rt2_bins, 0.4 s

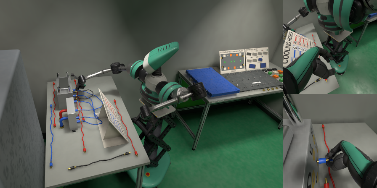R 445 -679 909, 42 -23 -88, -67 -73 -13, 3, tips 11 32 124, 24 48 125, 7 53 127, -10 42 57, -22 42 52. L 250 292 1143, -35 20 -92, 32 94 9, 29, tips 15 -25 124, 24 -69 125, 7 -68 125, -10 -40 66, -21 -39 60. Base. Camera 961 1092 2093, -50 -66 -56, -83 55 8

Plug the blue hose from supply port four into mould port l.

0 129 128 132 128 128 128 255 129 130 127 128 127 127 128 127 127 128 129 127 128 128 128 128 128 128 128 128 128 177 128 128 128 128 128 128 128 128 128 128 128 128 128 128 128 128 128 128
